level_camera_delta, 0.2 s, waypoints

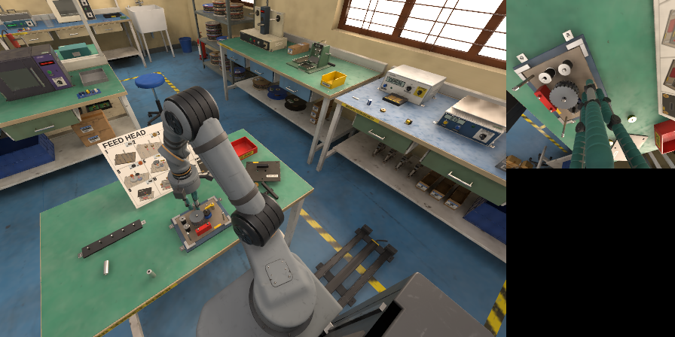R -239 710 468, 0 100 0, -83 0 56, 20. Base. Camera 762, 0 72 69, 100 0 0

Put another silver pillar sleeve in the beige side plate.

R500497500500500500508 B500500500
